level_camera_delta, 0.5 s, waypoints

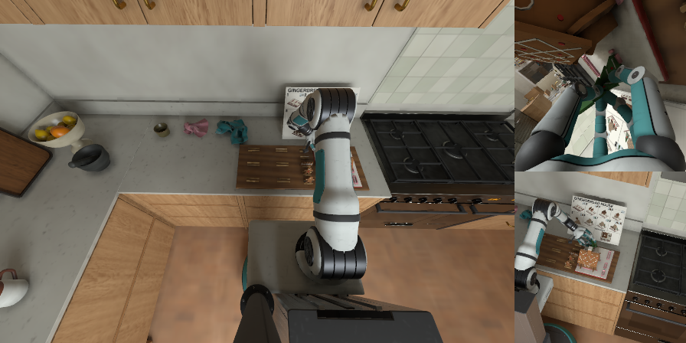R 387 746 624, 79 61 -7, 6 3 100, 5, tips 0 -6 145, 33 -11 147, 7 11 143, -7 11 144, -50 -17 147. Camera 850, 0 86 51, 100 0 0

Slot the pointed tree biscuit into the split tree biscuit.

R500524500500500500495t500513491i500500500m494489493r506490492l500500500
